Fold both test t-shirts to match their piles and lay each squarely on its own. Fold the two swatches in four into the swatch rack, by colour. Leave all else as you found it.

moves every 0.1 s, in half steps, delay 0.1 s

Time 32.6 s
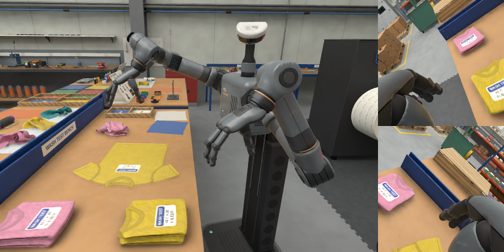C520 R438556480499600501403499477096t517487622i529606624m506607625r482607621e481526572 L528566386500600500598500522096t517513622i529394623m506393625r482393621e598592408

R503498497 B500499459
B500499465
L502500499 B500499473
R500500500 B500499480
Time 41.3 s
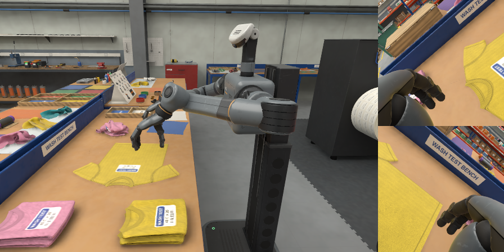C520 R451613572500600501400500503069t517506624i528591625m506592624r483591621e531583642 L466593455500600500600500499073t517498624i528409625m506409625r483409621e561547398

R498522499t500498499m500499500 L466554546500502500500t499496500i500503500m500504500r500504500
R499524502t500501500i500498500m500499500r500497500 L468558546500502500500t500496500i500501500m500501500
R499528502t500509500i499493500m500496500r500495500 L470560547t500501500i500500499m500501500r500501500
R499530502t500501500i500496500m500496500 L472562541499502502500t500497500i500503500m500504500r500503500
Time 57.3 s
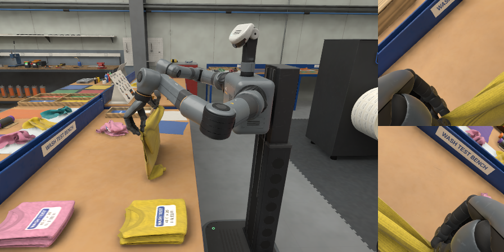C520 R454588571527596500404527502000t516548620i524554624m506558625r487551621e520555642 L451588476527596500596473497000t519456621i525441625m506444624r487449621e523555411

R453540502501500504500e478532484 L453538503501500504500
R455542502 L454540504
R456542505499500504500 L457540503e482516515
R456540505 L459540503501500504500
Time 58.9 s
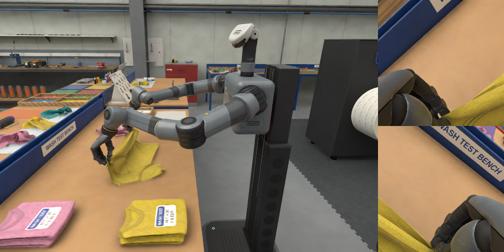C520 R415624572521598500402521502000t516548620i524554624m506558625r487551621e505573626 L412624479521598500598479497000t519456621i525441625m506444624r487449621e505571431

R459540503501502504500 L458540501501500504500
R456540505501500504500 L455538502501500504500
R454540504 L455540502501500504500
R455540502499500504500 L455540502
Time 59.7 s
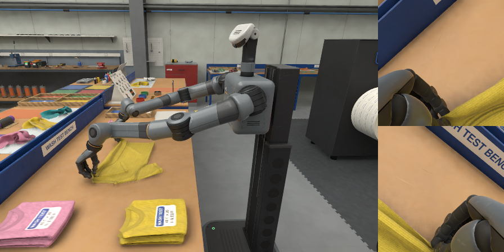C520 R396641573518598500402518502000t516548620i524554624m506558625r487551621e496580609 L393641480519598500598481497000t519456621i525441625m506444624r487449621e496576457

R487510502 L487508500499500504500e490488564
L496498501e499496510
R501500498 Le499500497
hold
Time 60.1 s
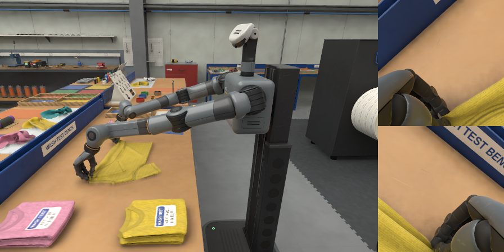C520 R394643574517598500402517502000t516548620i524554624m506558625r487551621e494580604 L391643480517599500598483497000t519456621i525441625m506444624r487449621e494573471

hold
hold
hold
Rt504519490i499486493m500489495 Lt502477489i498519492m500509496
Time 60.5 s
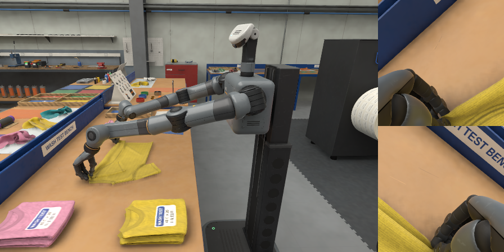C520 R394643574517599500402517502000t516548620i524554624m506558625r487551621e494580604 L391643480517599500598483497000t519456621i525441625m506444624r487449621e494573471

Rt502507497i500494497m500494497r500504500 L500502500t500489495i499512495m500504497r500496500
Rt501491502i500504500m500501499r499508500 Lt499505501i500502499m500497500r499492500
Rt500484504i501508501m500504500r499510500 Lt498512502i500498499m500494500r499493499
Rt500482504 Lt498513503i500496500m500495500r499493500
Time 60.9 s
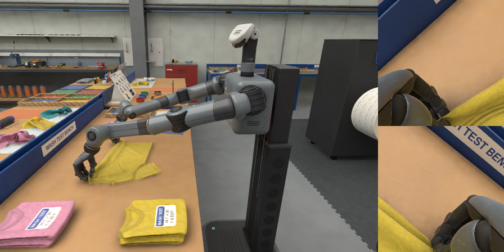C520 R394644574517599500402517502000t517544621i524556623m506559625r487557621e494580604 L391643480517599500599483497001t518459622i525441624m506442624r487443621e494573472

Rm500503500
R500500500t500496501m500501500 Lt500503500i500499500m500499500
Rt500501500
Rt500497500i500504500m500504500r500505500 Lt500503500i500496500m500496500r500495500
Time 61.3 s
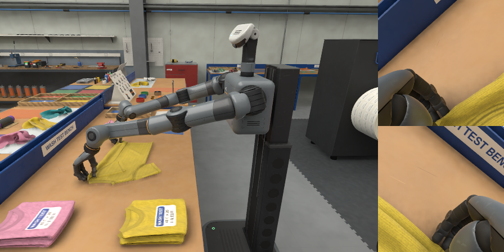C520 R394644574517599500402517502016t517530624i525562625m506562625r486562621e494580604 L391643480517599500599483497015t517469624i525438624m506438625r486438621e494573472

Rt500494500i501507500m500507500r499507500 L500500500t500506500i501493500m500493500r499493500
R502500501m500506500 Lm500494500
Ri500503500
hold
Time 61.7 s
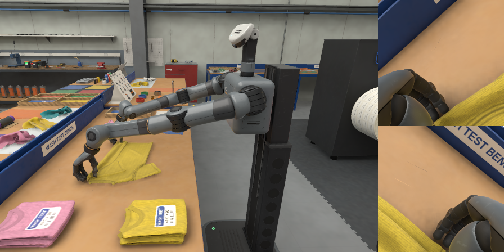C520 R394644574517599500402517502028t517525624i526569625m506569625r485569621e494580604 L391643480517599500599483497027t517475623i526431624m506431625r485431621e494573472

R500500500
Rt500496500i500504500m500504500r500504500 Lt500505500i500496500m500496500r500495500e499494496
Rt500493500i501507500m500507500r499507500 L500500500t500508500i501493500m500493500r499493500
R500502500 Le498494493
L502500501
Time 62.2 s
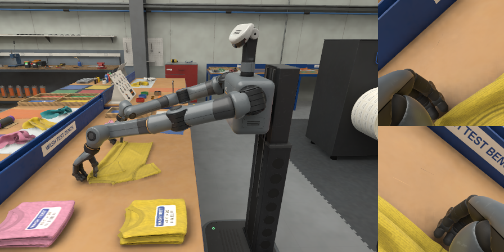C520 R394644574517599500402517502035t517522624i526572625m506573625r485573621e494580604 L390643480517599500599483497035t517479623i526428624m506427625r485427621e493573472

Lt500501500
hold
hold
hold
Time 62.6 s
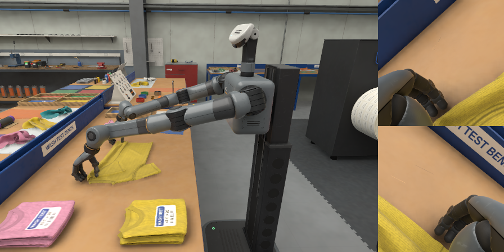C520 R394644574517599500402517502041t517518624i526576625m506576625r485576621e494580604 L391644480517599500598483497041t517482623i526424624m506424625r485424621e493572470

R502492501t500499500r500501500 L500494500t500501500i500499500r500499500
R502482501t500498500i500501500m500501500 L502482501t500502500i500498500m500498500r500498500
R504470499i500502500m500502500r500502500 L503470499r500498500
R507460498 L505460497t500502500i500498500m500498500r500498500
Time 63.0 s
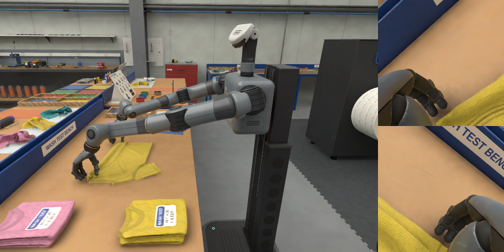C520 R394642574517599500402517502043t517517624i526576625m506577625r485577621e494580605 L391641480517599500598483497044t516483623i526423624m506423625r485423621e493571466

R513454500499500504500t500498500i500502500r500502500e508480534 L511450499501500503500
R518448502499500508500i500501500m500501500 L520446498500500506500
R533440502501500511500 L535438495501500511500
R550434502500500513500 L551432491502500513500
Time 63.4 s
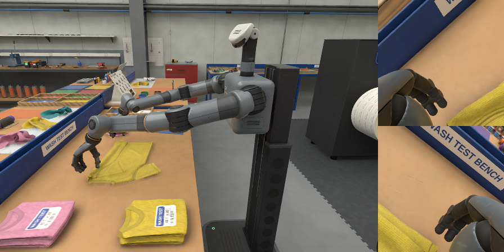C520 R398630574512599501401512502047t517515624i526578625m506578625r485579621e498576616 L395629479512599499599488497046t516485623i526422624m506422625r485422621e496565446

R560432503499500515500 L568432493502500513500
R568438505500500513500 L580440494502500513500
R567458507499500510500 L581460497501500511500
R561482505499500508500t500501500i500499500m500499500r500499500 L577482498500502506500t500499500i500501500m500501500r500501500
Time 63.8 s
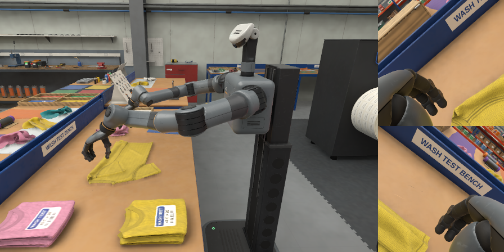C520 R410618575502600501400502502047t517515624i526578625m506579625r485579621e506574627 L408617478502600500600498497046t516485623i526422624m506422625r485422621e505560429

R558498504 L575496497501502503500
R556502502 L577502496
R558500502m500499500r500499500e531484529 L581502497
R560500503t500501500i500499500r500499500 L583500498t500499500i500501500m500501500r500501500
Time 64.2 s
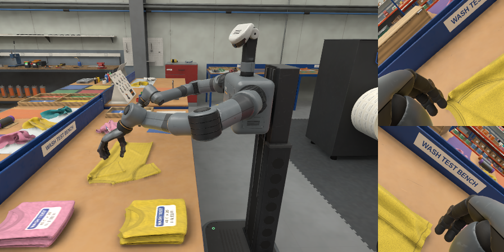C520 R422617576499600500400499502045t517516624i526577625m506578625r485578621e515573636 L425615477499600501600501497045t517484623i526422624m506422625r485422621e516558416

R560500503e520492515 L587500497t500497500e550480464
R559500500t500502500i500499500m500499500r500499500e532488523 L592502496t500499500m500501500r500501500
R559500500e534480524 L593502499t500498500i500501500m500501500
R559498500i500499500m500499500r500499500 L590502500t501500500
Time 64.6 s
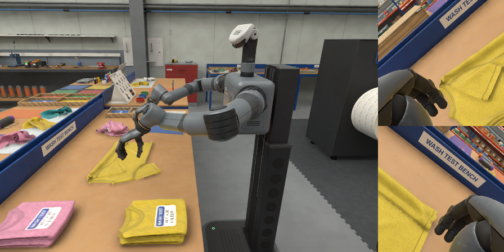C520 R435617576499600500400499503043t517517624i526576625m506577625r485577621e522570642 L444615476499600501600501497042t517482623i526423624m506423625r485423621e527555408

R551498500 L577502502t501500500
R536500499 L560502503t500501500
R519500500 L533502502
hold
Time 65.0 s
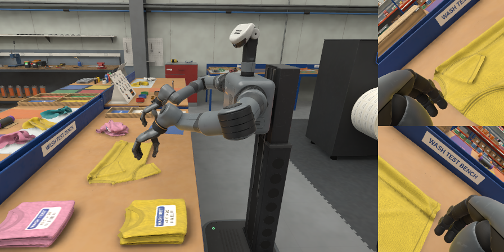C520 R445616576499600500400499502042t517518624i526576625m506576625r485576621e529566646 L460615477499600501600501497042t517482623i526424624m506424625r485423621e537552403

hold
hold
R499502497500492500500 L501500504
R499504497500484500500t500501500r500499500 L501502511r500501500
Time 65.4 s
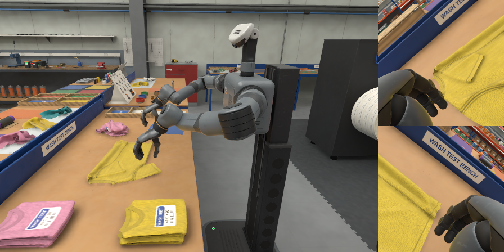C520 R445616576500600500400500502042t517518624i526576625m506576625r485576621e529566646 L460615477500600501600500497042t517483623i526424624m506424625r485423621e537551403

R499506497500476500500i500499500m500499500 L501506517t500496500i500502500m500501500
R499508497500470500500i500501500r500499500 L501508521t500499500r500501500
R496510499500466500500i500499500m500499500 L501508523t500497500m500501500r500501500
R497510497500466500500t500501500i500501500r500499500 L499510521t500501500
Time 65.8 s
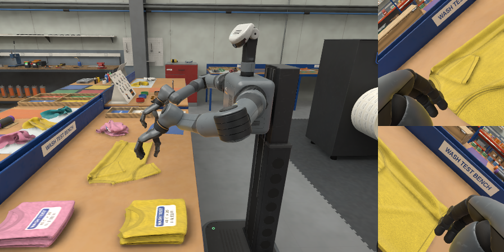C520 R445618575500600501402500482041t517518624i526576625m506575625r485575621e531564647 L460617481500600501600500496039t517481623i526425624m506425625r485424621e534554404

R497512495500466500500i500498500m500499500 L499512521t500501500
R497512497499466502500t500501500m500499500r500499500 L501514521t500501500i500499500r500501500
R498514499497466501500t500505499m500499500 L500514519t500496500i500502500m500501500
R499516497498466499500t500501500i500499500m500499500r500499500 L500516519t500499500i500501500r500501500
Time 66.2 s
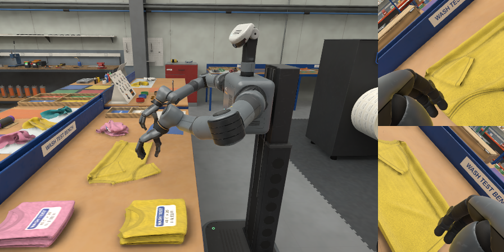C520 R444621574499600500410499457038t517519624i526574625m506574625r485574621e532563648 L460619486500600501600500497039t517481623i526425624m506425625r485425621e530557406

R499516497500466500500i500499500 L500516519t500497500i500502500m500501500
R499518496500466500500t500499500i500499500m500499500r500499500 L499518516t500501500i500499500r500501500
R499520497500466500500 L499520516i500500501
R499520497500466500500t500501500i500501500r500499500 L499522515t500501500i500499500
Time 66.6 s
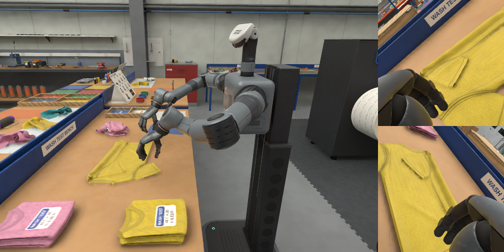C520 R444625574499600500424499435036t517520624i526573624m506573625r485573621e531562647 L460623489500600501600500497036t517479623i526427624m506426624r485426621e527561408

R498520499500466500500i500499500m500499500 L501522515i500501500m500501500
R500522500500466500500t500501500r500499500 L501522515m500499500r500501500
R501522498500466500500t500504499i500498500m500499500 L501522515t500496500i500503500m500501500e486510512
R500522500500466500500t500501500m500499500r500499500 L501522511t500499500i500501500e488510511
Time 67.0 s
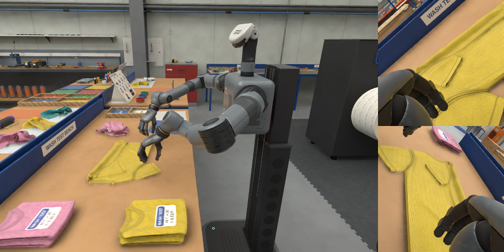C520 R444629574499600500443499418034t517521624i526572624m506572625r485572621e528563646 L460628493500600501600500497036t517480623i526427625m506426624r485427621e524565411

R498522499500464500500t500503500i500499500e477514486 L499522510t500496500i500502500m500502500
R498522499500464500500t500500501i500499500m500499500r500499500e479512487 L499524510t500501500i500499500m500499500r500501500
R499522497500466500500t500503500i500498500m500499500 L501524509i500499500m500501500
R501524496500470500500t500499500i500499500 L502526507t500501500i500499500
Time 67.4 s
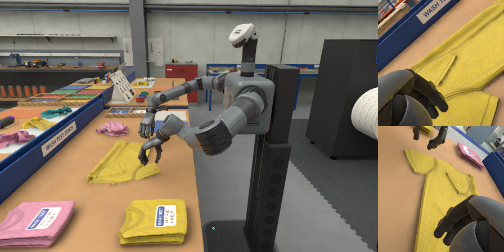C520 R444634573499600499466499406031t517524624i526571624m506571625r485571621e524566643 L460633495500600501600500496033t517478624i526428625m506427624r485428621e522568413

R501526498500482500500 L502530507
R499530502i500501500 L502534507i500501500
R501532503 L502534507
R501528503 L503530505
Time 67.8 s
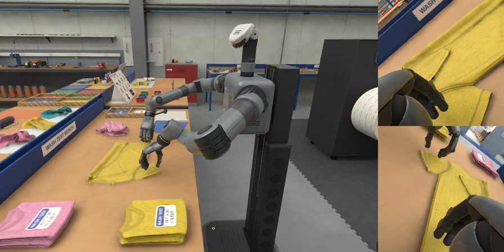C520 R444640573500600499477499403031t517523624i526570624m506571625r485571621e521571641 L460640497500600501600500496033t517478624i526428625m506428624r485428621e522572414

R502524501 L499524502
R501520498 L500520500
R501514498 L500514500
R500508500 L498508499
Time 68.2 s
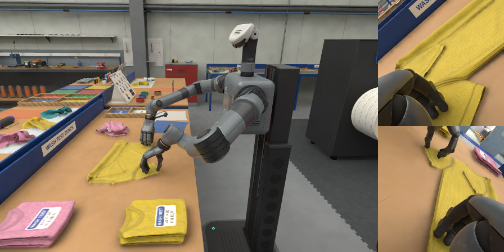C520 R444645573500600499477499403031t517523624i526571624m506571625r485571621e521573640 L460645497500600501600500497033t517478624i526429625m506428624r485428621e521576416

hold
L501504498i500499500
hold
Rm500501500
Rt500502500i500498500m500498500r500497500 Lt500498500i500502500m500502500r500502500
R500504500t500505499m500499500r501494500 L498504499t500493499i500503500r500505500
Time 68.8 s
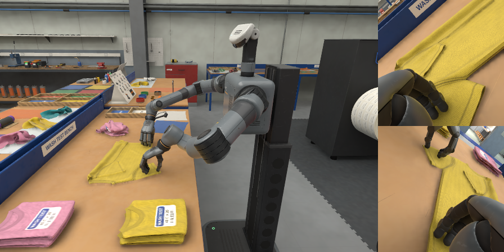C520 R444645573499600499477499403031t517523624i526571624m506570624r485571621e521574640 L460645497500600501600500496033t517478623i526429624m506429624r485428621e522576416

Rt501513497i500494499m500497499 Lt501484496i499508498m500504499r500505500
R499504497t502523493i499488497m500494498r500496500 L498504499t503473492i499514496m500507498r500504500
R499504497t503528489i499484495m500491497 L498504499t503473489i499516495m500509497r500503500
R499502497t503522491i499486496m500492498r500498500 L497502501t502481492i499512496m500508498r500504500
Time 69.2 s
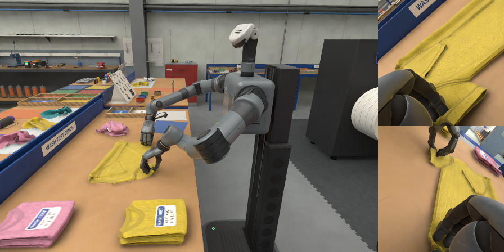C520 R444646573499600499477499403006t518541619i525562623m506565623r486565621e520574640 L460646497500600501600500496004t518458618i525440622m506435623r486434621e521576416

R499500496i499490497m500494499r500497500 L497500501t502487495i499511497m500506499r500504500
R499500496t502513494i499489496m500495499r500497500 L498498499t502487495i499512497m500504500r500504500
R499500496t502514494i499487496m500494499r500496500 L496498499t502486494i499514496m500505499r500504500
R499500496t502515493m500493498 Lt503485493i499515495m500506499r500504500
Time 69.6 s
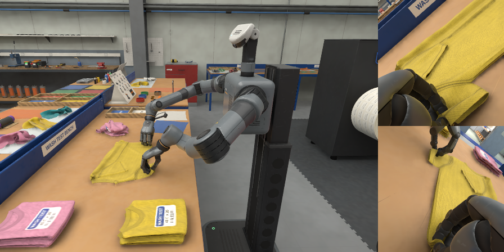C520 R444646572499600499477499403000t518546618i525561623m506561622r486562621e520574639 L459646497500600501600500496000t517454618i525440623m506441622r486439621e521576416

R497502495t502516493i499485495m500493498r500497500 L496500501t503484493i499515495r500504500
Rm500493498r500497500 Li499516494m500506498
R499502497t502517492m500493498 Lt503482492i499517494m500506498r500503500
R499502497t502518491i499484494m500492497r500498500 L497502501t503482491i499518493m500507497
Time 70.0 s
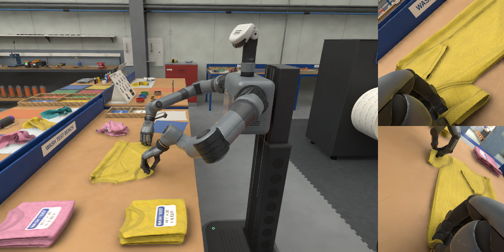C520 R444646571499600499477499403000t518546619i525560623m506560623r486558621e520575639 L459645497500600501600500496000t517454619i525440624m506442623r487443621e521576416

R499502496 Lr500502500
Ri499483494m500492497r500499500 L498502499t503481491m500508497
Rr500499500
Rt503519491 Li498518493r500501500
Rm500492497r500499500 Lt503480490i498519493
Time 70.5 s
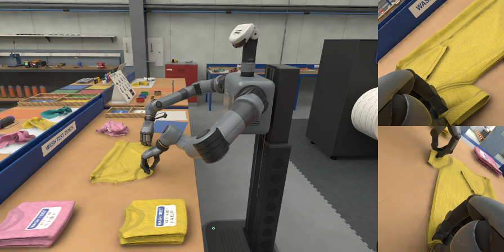C520 R444646570499600499477499403000t518546619i525560624m506559624r487556621e519575639 L458645497500600501600500496000t517454620i525440624m506442624r487446621e521576416

Ri499483493 Lm500508497r500501500
Rt503520490i499482493m500491496r500499500 Li498520492m500509496r500501500
Lr500501500
Lt504479489r500501500
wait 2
R499498502m500491496 L496494499
R499492502 L494482498499500497500e491482501
R497484503r500499500 L490468499499500496500
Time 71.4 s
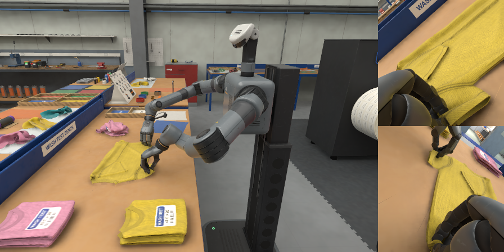C520 R444645571500600499477499403000t518546620i525560624m506558624r487555621e519575639 L458644497500600501600500497000t517454620i525440625m506443624r487447621e521576416

R497478503 L487458500499500496500m500509496
R497476503 L484456499500500494500
R497478501m500491496 L481460500500500494500
R496480501 L477464501499500496500
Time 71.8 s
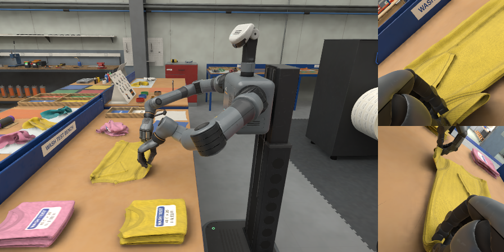C520 R443641571499600499477499403000t518546620i525560624m506558624r487554621e519573639 L455636497504600500600496497000t517454620i525440625m506443624r487447621e519571416

R494482500 L475468500499500496500
R493484502t503521490 L472468501500500494500
R491486501 L470470501501500492500
R489486501i498481492 L464472501501500492500
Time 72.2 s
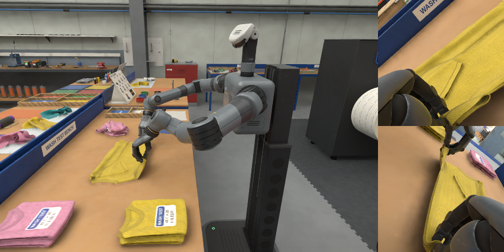C520 R441637571499600499477499403000t518546620i525561625m506559624r487554621e519571640 L449629497508600500600492497000t517454620i525440625m506443624r487447621e516567418

R487486500t503521489m500490496 L460476500500500494500e477482520
R485488501i498480492 L458478499500500494500e477478520
R482488503r500499500 L458478499501500492500e475484524
R481488500 L456480500501500492500i498520492
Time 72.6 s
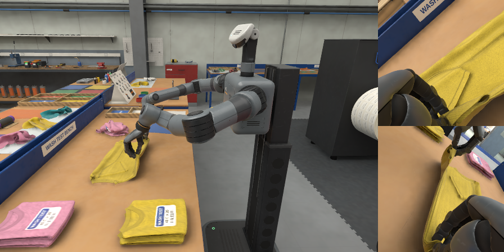C520 R438634572499600499477499403000t518546620i525561625m506559625r487554621e517571639 L441624497514599500599486497000t517454620i525440625m506443624r487447621e511563421

R481490500 L456482505500500494500
R483496501 L457490503498500493500t504478489r500501500
R483498501 L457494503498500493500m500509496
R483500501 L459502503501500492500
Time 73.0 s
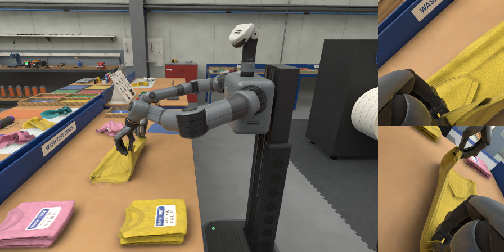C520 R434633572500600499477499403000t518546620i525561625m506559625r487553621e515571637 L431621498521598500598479497000t517454620i525440625m506443624r487448621e506561427

R483504501 L458508501501500492500i498521491
R481506500 L458516501499500491500m500510496
R481508500 L460522501499500491500
R481510500 L461526502501500492500t504477488
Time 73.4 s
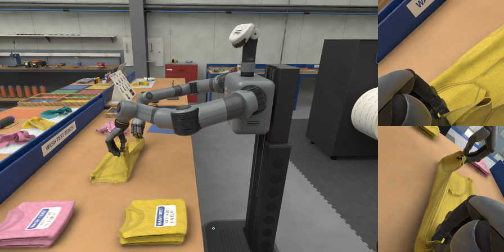C520 R430633572500600499477499403000t518546620i525561625m506559625r487553621e512573634 L422623498528596500596472497000t517455620i525440625m506443624r487448621e501562435

R483512501 L461526502500500494500r500501500
R485512501 L464528501500500494500
R485512499e489502488 L468528500500500494500
R485512501e489500488 L470528501499500496500
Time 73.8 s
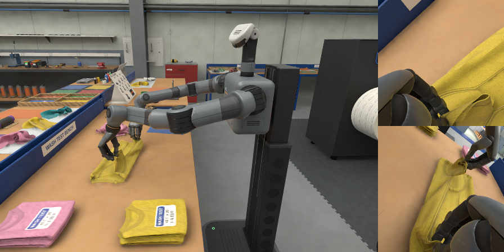C520 R427636572500600499477499403000t518546620i525561625m506559625r487553621e510574631 L414629498534594500594466497000t517455620i525440625m506444625r487449621e496565446

R485512501 L472530503499500497500
R487516502 L472534503
R489518501 L474536502501500498500
R492516499 L479530501
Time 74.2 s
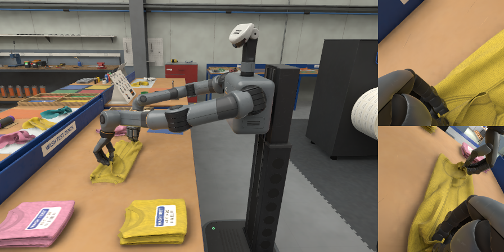C520 R423639572500600499477499403000t518546620i525561625m506559625r487553621e507575628 L408636499536593500593464497000t517455620i525440625m506444625r487449621e494568457

R496510501 L487522502
R498504499 L494512500
hold
R500500500
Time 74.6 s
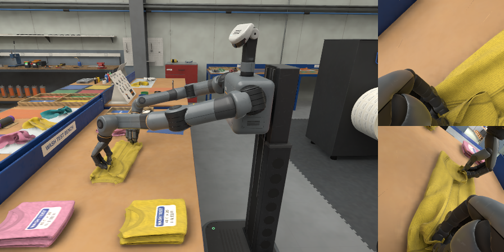C520 R422641572500600499477499403000t518546620i525561625m506559625r487553621e506576626 L406640499537593500593463496000t517455620i525440625m506444625r487449621e493570465

hold
hold
R502500501
R504500501t502513494i499484495m500493497r500502500 L498500499t503485493i499516494m500507497r500498500
R503502503t500497501i500495498m500500499r499507500 L496502501t501503500i500504498m500498499r499492500
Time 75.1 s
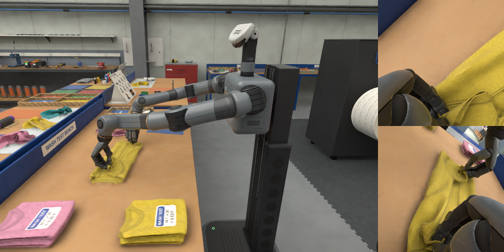C520 R423641572499600499477499403000t518546620i525561625m506559625r487553621e506577626 L406640499537593500593463497000t517455620i525440625m506444625r487449621e493570465

R503504503t499488503i500499499m500502499r499507500 Lt500510503i500501499m500497500
R505504504t499481503i501506499m500508499r499511500 L497502503t500517503i501494499m500491500r499492499
R505504504t499487503i500504501m500503501r500503500 L496502501t499513503i500496501m500496501r500496500
R504502501t499490501i501507501m500506501r499506500 L496500501t499511501i501493501m500493500r499492500
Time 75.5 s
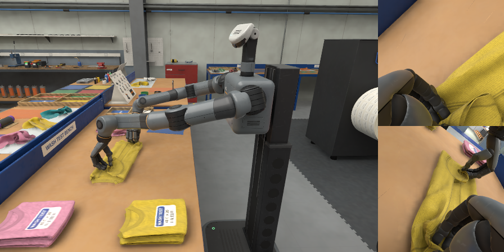C520 R423642573499600499477499403014t517532623i525563624m506563624r486563621e507577627 L405641499537593500593463497012t517467623i525438624m506438624r486440620e493570467

R502502501t500491500i501508500m500508500r499508500 L497500501t500510500i501490500m500490500r499490501
Rt500493500 Lt500508500r499490500
Rt500496500 Lm500494500r499493500
Rr500502500
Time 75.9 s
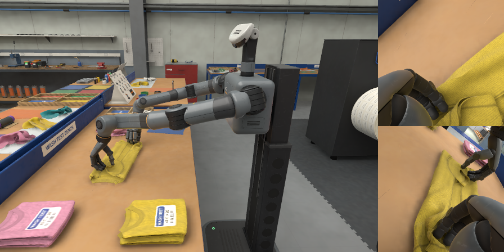C520 R424643573499600499477499403032t517522624i526571624m506571624r485571621e507577627 L404641500537593500593463496033t517478624i526428625m506428625r485429621e493570469

hold
hold
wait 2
R501494498 L494494500i500499500r500499500
R500490500 L488488498
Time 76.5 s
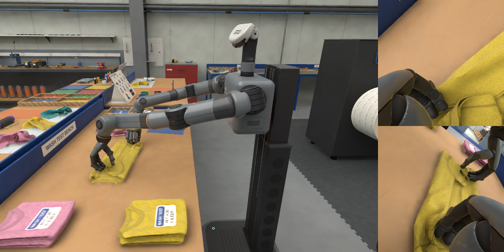C520 R424643573499600499477499403033t517522624i526572624m506572624r485572621e507577627 L404641499537593500593463496036t516480624i526427624m506427625r485427621e493570469

R499492502 L491490501e495486534
R502496501 L497496501498500499500e496478518
Le496478507
R500500500 Le496480505
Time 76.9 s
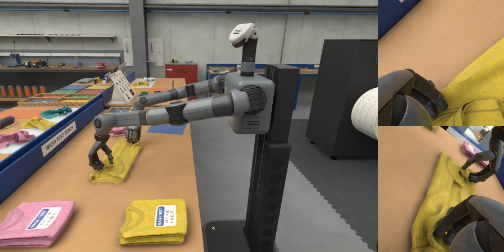C520 R424641573499600499477499403033t517522624i526572624m506572624r485572621e507576628 L403639500537593499593463497036t516480624i526426624m506427625r485426621e492567475

Le498482508
Le498484512
Le499488516
Le500490519
